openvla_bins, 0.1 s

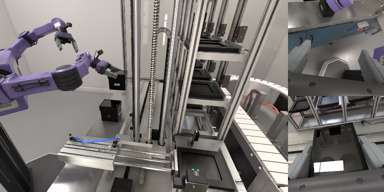R -171 -143 893, 90 41 16, -7 49 -87, 88. L -501 -313 942, 44 88 -19, -60 13 -79, 94. Camera 560, 2 -87 -49

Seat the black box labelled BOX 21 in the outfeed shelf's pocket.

130 129 109 128 129 129 213 128 128 128 128 128 128 255
